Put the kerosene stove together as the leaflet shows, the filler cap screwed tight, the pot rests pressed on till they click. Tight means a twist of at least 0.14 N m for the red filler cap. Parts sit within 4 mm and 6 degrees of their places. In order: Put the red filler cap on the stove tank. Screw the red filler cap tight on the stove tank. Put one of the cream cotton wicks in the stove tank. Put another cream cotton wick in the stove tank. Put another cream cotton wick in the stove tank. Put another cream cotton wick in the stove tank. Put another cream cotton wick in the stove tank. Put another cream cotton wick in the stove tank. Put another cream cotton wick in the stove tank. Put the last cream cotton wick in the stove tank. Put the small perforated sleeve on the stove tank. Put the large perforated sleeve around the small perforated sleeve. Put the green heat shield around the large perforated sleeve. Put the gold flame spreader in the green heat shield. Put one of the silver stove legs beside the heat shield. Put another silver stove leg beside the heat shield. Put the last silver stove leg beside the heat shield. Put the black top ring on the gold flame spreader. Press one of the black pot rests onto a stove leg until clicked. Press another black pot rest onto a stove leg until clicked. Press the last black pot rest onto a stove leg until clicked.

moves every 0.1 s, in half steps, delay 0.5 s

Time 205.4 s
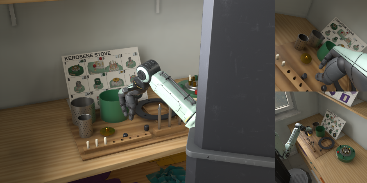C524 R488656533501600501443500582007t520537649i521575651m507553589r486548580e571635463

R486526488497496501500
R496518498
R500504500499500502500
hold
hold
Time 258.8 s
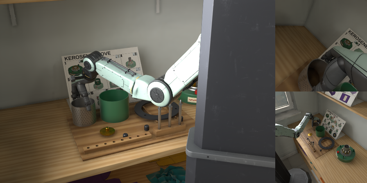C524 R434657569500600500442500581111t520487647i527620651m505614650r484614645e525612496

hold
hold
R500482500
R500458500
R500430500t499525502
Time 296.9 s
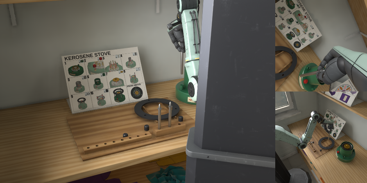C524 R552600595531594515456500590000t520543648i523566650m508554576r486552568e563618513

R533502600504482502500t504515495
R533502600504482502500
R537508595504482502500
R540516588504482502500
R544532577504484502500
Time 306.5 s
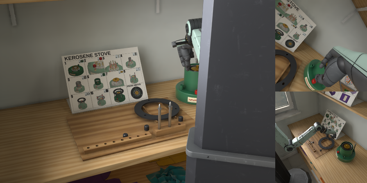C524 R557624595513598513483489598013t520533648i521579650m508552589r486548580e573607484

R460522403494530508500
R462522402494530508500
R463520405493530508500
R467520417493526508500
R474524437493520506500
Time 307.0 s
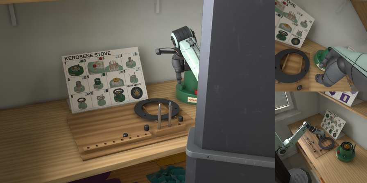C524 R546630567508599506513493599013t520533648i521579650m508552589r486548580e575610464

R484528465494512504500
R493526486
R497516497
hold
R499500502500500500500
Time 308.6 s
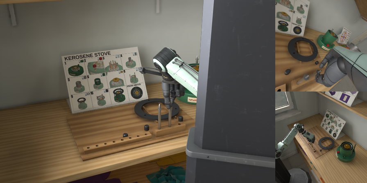C524 R535647540500600500543500590013t520533648i521579650m508552589r486548580e584610451

Rt500502500i500499500
Rt500505500i500496500
hold
Rt500504500i500496500
Rt500504500i501496500
Ri501496500
Rt500504500i501496500
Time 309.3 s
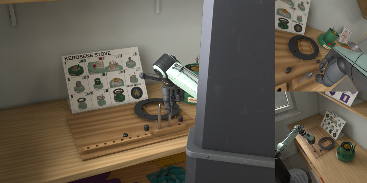C524 R535651540500600500543500590012t520534648i521579650m508552589r486548580e585609450

Rt500504500i500496500
Rt500504500i500496500
Rt500503499i500496499
Rt501510496i502490496m500500497r500501497
Rt502516494i503484494m500500496r500500496
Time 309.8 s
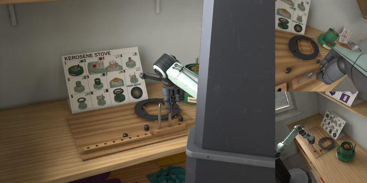C524 R535651540500600500543500590002t520541649i522572650m508552589r486548580e585609450

R500494500t502517494m500500496
R500476500i502484494m500500496r500500497
R501456503m500500496r500500497
R508438512m500500496r500500497
R522430526m500500496r500501497
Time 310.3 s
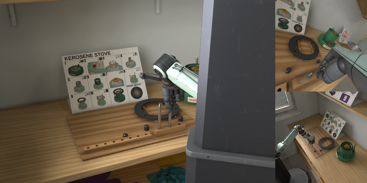C524 R535651540500600500543500590000t520543648i522569650m508553587r486549578e585609450

R537438548m500500496r500501497
R551448566
R557452571m500501497r500501497
R557452571
R557452573503498499500
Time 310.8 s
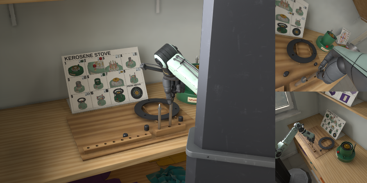C524 R536640541500600500543500591000t520544648i522569650m508553581r486548573e583610451

R557456573r500502499
R558462574
R559468576
R561478579
R562486580
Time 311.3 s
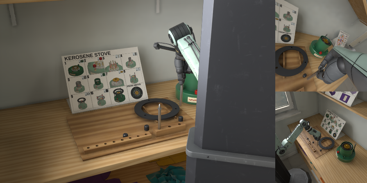C524 R551626559499600499542501591000t520544648i522569650m508554576r486550568e575610461

R564492580
R564498580503500499500
R562500582
R562500582
R562500580
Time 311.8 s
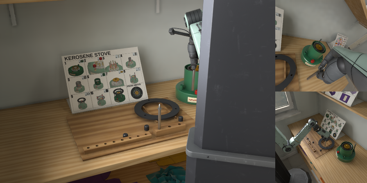C524 R567617581500600500541500591000t520544648i522569650m508554576r486552568e572608479

R562504580503498499500
R561514579
R555526572
R542538556
R528542537
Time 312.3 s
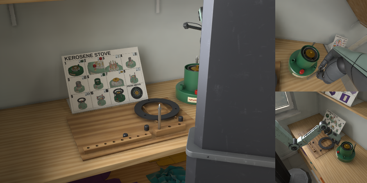C524 R585616603500600500541500591000t520544648i522569650m508554576r486552568e576602497

R512538518
R501528503
R495516496
R496504498
hold
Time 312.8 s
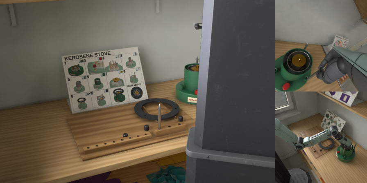C524 R600623622500600500540500592000t519544648i522569650m508554576r486552568e583595511

hold
R497508501503500499500
R498514499505500498500
R498518499
R500520500
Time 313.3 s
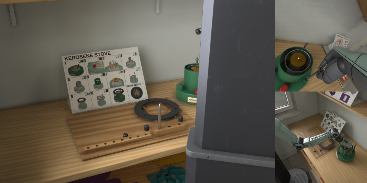C524 R601628623500600501540499591000t519544648i522569650m508554576r486552568e583595511

R501526498
R499530497
R499528497
R499522497
R499514497
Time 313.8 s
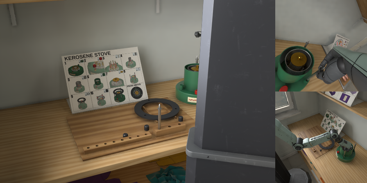C524 R601631623501600503540497591000t519544648i522569650m508554576r486552568e583596509

hold
hold
Rt502512497i502488496
Rt501504499i501496499
Rt500499500i500501500
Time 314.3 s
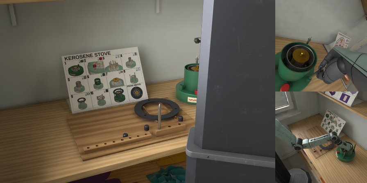C524 R600638623501600503540497591000t519544648i522569650m508554576r486552568e583597507

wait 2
Rt500499500i500501500
Rt500497500i499503500
Rt500493500i499507500m500499503r500498503
Ri499506500m500497505r500497507
Rm500499508r500497508
R500498500r500499507
R500480500m500500504r500500505
R499460497t500498500i500501500m499500503r500500503
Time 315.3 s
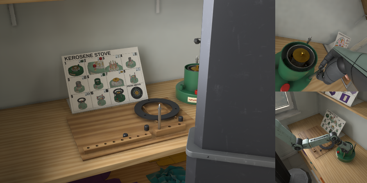C524 R600638623501600503540497591003t519541648i521572650m508554576r486552568e582597507

R488446487
R475446472497498501500m500500503
R454468449497494501500m500500503
R438496429498494499500
R431510422498494499500m500501501
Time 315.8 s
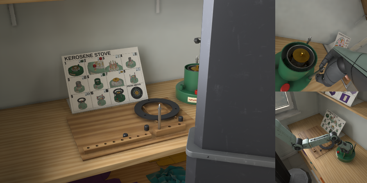C524 R600636623501600503540497591011t519535648i521578650m509552585r486549578e582597507

R429510421497492501500m500501501
R429510421497492501500
R431512420497492501500
R431512420497492501500
R431510422497494501500
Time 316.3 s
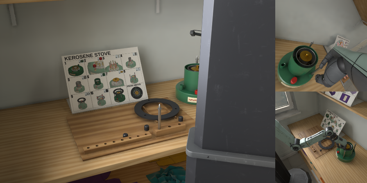C524 R591627612501600503538497593013t519533648i521579650m508552589r486549579e579601500

R429510421497494501500
R429512421497492501500r500500501
R431512422497492501500
R431510422497492501500
R431510420497492501500
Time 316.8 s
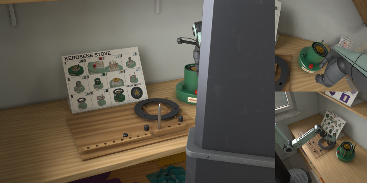C524 R572629590501600503531497595013t519533648i521579650m508553590r486549579e575608480

R429512419497492503500
R429512421497492503500
R431510422497492501500
R431510422497494501500
R432512423497494501500
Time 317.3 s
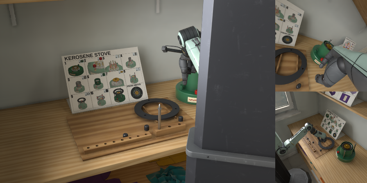C524 R553631569501600502525497597013t519533648i521579650m508553590r486549580e575610463

R441512433497494501500
R451516445497494503500
R470522468
R487526488497498501500
R497518497
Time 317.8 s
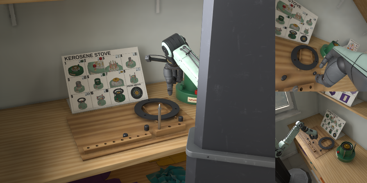C524 R534634547501600502519498598013t519533648i521579650m508553590r486549580e581610453

hold
hold
hold
R500514500
R502530501
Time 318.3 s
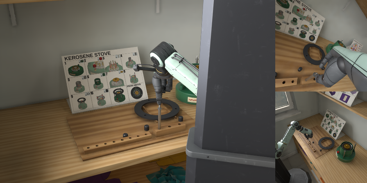C524 R523639535500600501515499599013t519533648i521579650m508553590r486549580e585610451

R503540499
R501542498
R501536498
R500524500
R500512500
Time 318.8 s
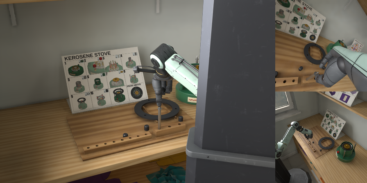C524 R523641535500600500515500599013t519533648i521579650m508553590r486549580e585609451

hold
hold
Rt501501500i500498500
Rt500504500i500495500
hold
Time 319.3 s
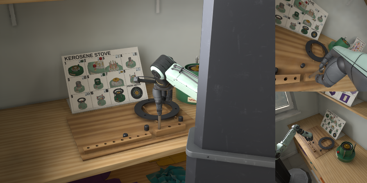C524 R523650535500600500515500599013t519533648i521579650m508553590r486549580e587609449

Rt500503500i500495500
Rt500503500i500495500
Rt500503500i501495500
Rt500503500i501495500
Rt500503500i501495500
Rt500504500i500495500
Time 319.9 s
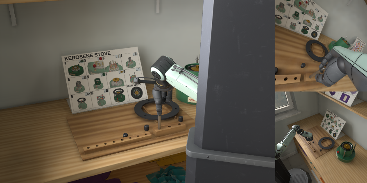C524 R523651535500600500515500599008t519536648i521575650m508553590r486549580e588609449

Rt501505499i501494498m500500499r500500499
Rt501511496i502488495m500499496r500500496
Rt502517494i503483493
R500496500m500500496r500500496
R500478500t502517495i503483494m500500496r500500497
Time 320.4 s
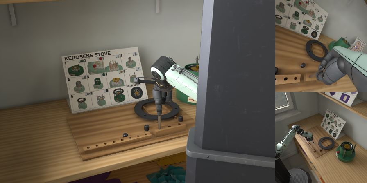C524 R524651535500600500515500599002t519540648i522569651m508553590r486549580e588609449

R499458502m500500496r500500497
R503434510m500500496r500501497
R508418518
R513412538t501516495m500500496r500501497
R521416559
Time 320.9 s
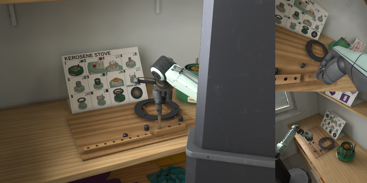C524 R524651535500600500515500599000t520541648i522567650m508552586r486549576e588609449

R529434577i503482493m500501497r500501497
R533454587501498498500
R537476595
R539492600m500501499r500501499
R538498602503498499500
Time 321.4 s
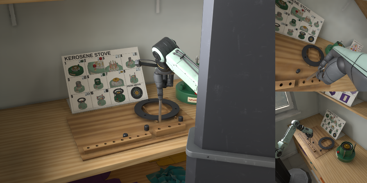C524 R525632539499600501515500599000t520542648i522567650m508552580r486550571e582610453

R538500602
R538500602
R539500600
R539500600
R538500602504498502500
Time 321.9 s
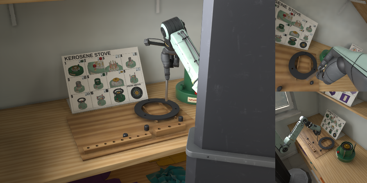C524 R534622564500600500514500599000t520542648i523567651m508554576r486551568e571609469

R536500601t503516495
R539500600
R539500600503500499500
R536502597
R530512584504500500500
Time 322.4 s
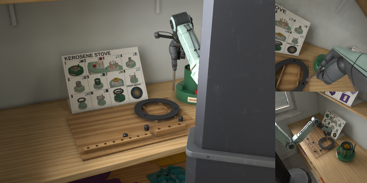C524 R545622592500600500513500599000t519542648i523567651m508554576r486552568e568605489

R523522566
R512528535
R502528512
R498520499
hold
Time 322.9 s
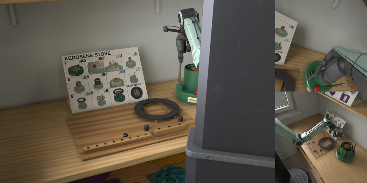C524 R556622619500600500511500599000t520542648i523567651m508554576r486552568e569596510

hold
hold
R500506500503498499500
R503512499505498498500
R503516499
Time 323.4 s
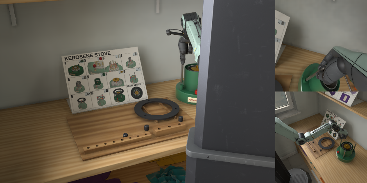C524 R559628629500600501511499599000t520542648i523567651m508554576r486552568e570593515

R500520500
R498526499
R499530497
R500528496t504516495
R500524496
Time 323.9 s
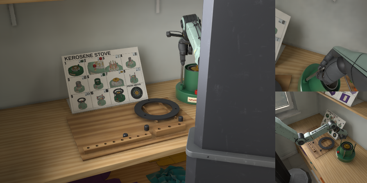C524 R560629629501600504511496599000t520542648i523567651m508554576r486552568e571594513

R499514497
hold
hold
Rt501512496i501487495
Rt500504499i500495499
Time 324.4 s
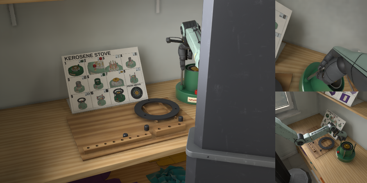C524 R560636628501600504511496599000t520542648i523567651m508554576r486552568e571595511

Rt500499500i500501500
hold
Rt500499500
Ri500501500
Rt500497500i500503500
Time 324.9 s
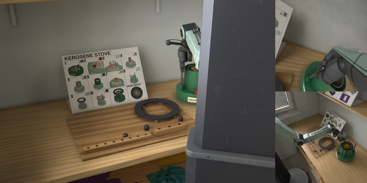C524 R559638628501600504511496599000t521542648i523567650m508554576r486552568e571595511

Rt500493500i499509499m500499503r500499503
Rt499493500i498509499m500498505r500499506
Rt499497500i498506500m500500507r500499506
R500498500t499500500m500500504r500499506
R500484500t499501500i499500500m500498505r500499505
R500468500m500498505r500498505
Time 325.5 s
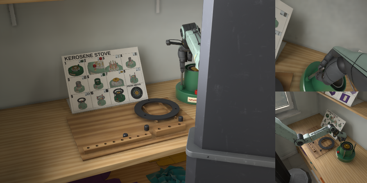C524 R559638628501600504511496599005t521538648i523571651m508554576r486552568e571595511

R500456500t500501500i500499500
R500452500
R500460500m500501502
R500474500
R500488500m500501502
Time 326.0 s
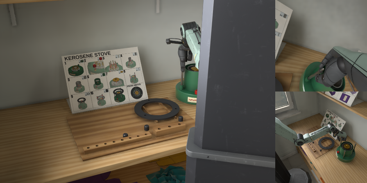C524 R559636628501600504511496599012t520534649i521578650m508551585r486549577e571595511

hold
hold
hold
Rt500495502i500507502m499500505
Rt499481503i501521503m498506526
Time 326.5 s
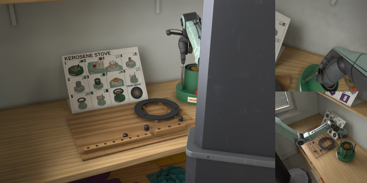C524 R559626628501600504511496599011t520535648i521578650m508552589r486548580e570594513

Rt500467502i504534501m498533551
Rt501464498i507534498m501560550
Rt501472496i505523496m501558529
Ri506513497m501540507
Rm501519500
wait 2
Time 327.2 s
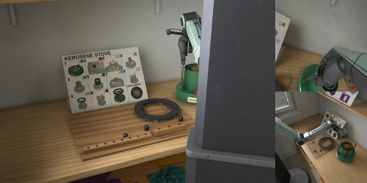C524 R559626628501600504511496599046t519515652i523600653m507560621r486548580e570594513

R496486490t499505501i500499500m500499500
R487472473500496500500t499509501i500495501m500495500
R475470451498492499500t500511501i500492501m500491500
R464474429497488501500t500510500i500491500m500490500
R457484415496484500500t500510500i500491500m500490500
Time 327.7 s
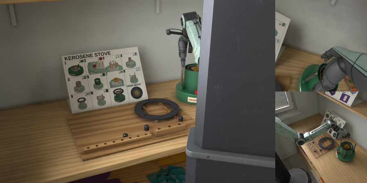C524 R559626628501600504511496599115t520488648i531626649m508625650r486548580e570594513

R456498408496484500500t500510500i500491500m500490500
R453510405496484500500t500511500i500490500m500489500
R454520406496484500500t500511500i500489500m500489500
R458538413496484500500t500510500i500489500m500489500
R460560423494486500500t500509500i500490500m500490500
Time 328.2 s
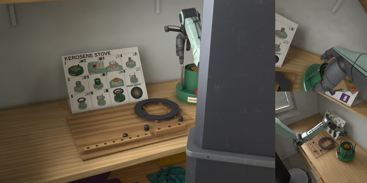C524 R554619618500600504505496600097t520500649i531616650m508617650r486548580e569597507

R468578435496488500500t500507500i500490500m500490500
R473588446497490501500t500501500i500495500m500495500
R475592451497492501500t500502500i500496500m500497500
R477592452497492501500t500503500m500498500r500500499
R477592452498492499500t500500499m500499500r500501500
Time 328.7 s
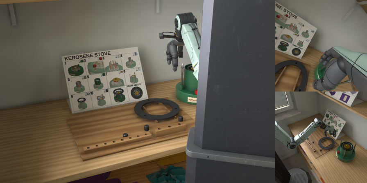C524 R542623593500600502490498599064t520516649i531600650m508599650r486548580e569605488

R478590454500492500500t500502500i500498500m500499500
R480582459499492502500t500499500i500499500r500500501
R485570468499494502500
R492552482
R498534495
